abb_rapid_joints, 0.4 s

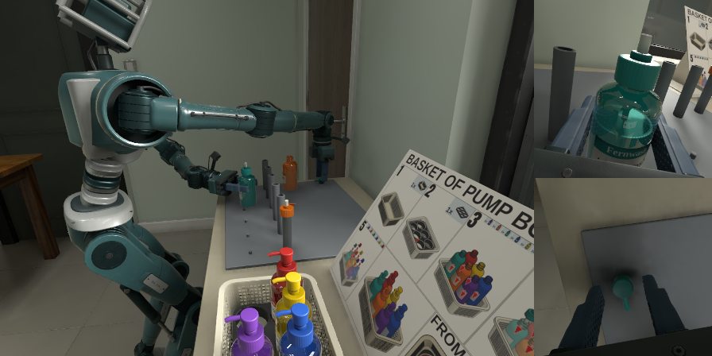R joints 80 15 -83 28 -98 83 35, 645 -238 858, 0 0 -100, -36 -93 0, 40. L joints 40 8 -95 100 -52 -37 -88, 339 -228 895, 52 -86 0, -86 -52 0, 52. Torso joints 382. Base. Camera -114 -1010 1241, 52 78 -34, 82 -57 -4
T_ROB_R: MoveAbsJ [79.8,14.5,-83.4,27.9,-98.1,83.0,34.6], vmax, fine, tool0;
T_ROB_R: g_MoveTo 40.2;
T_ROB_L: MoveAbsJ [40.2,7.5,-95.4,100.1,-52.1,-36.8,-88.1], vmax, fine, tool0;
T_ROB_L: g_MoveTo 52.0;
Set_torso [382.0];
Set_base [0.0,0.0,0.0];

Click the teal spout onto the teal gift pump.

T_ROB_R: MoveAbsJ [78.5,12.7,-83.4,24.4,-98.2,81.3,34.7], vmax, fine, tool0;
T_ROB_L: MoveAbsJ [40.2,7.5,-95.3,100.1,-52.3,-36.7,-88.0], vmax, fine, tool0;
T_ROB_L: g_MoveTo 42.2;
